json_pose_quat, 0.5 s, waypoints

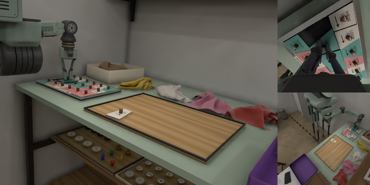R 537 429 45, 0 0 -100, 98 -21 0, 11. Base. Camera 97 -746 319, 60 76 -26, 80 -60 9
{"arm": {"position": [0.537, 0.429, 0.045], "rotation": [0.003, -0.778, -0.628, 0.000], "gripper": 0.011}, "base": [0.000, 0.000, 0.000]}

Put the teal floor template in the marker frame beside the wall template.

{"arm": {"position": [0.537, 0.428, 0.039], "rotation": [0.002, -0.778, -0.628, 0.002], "gripper": 0.008}}
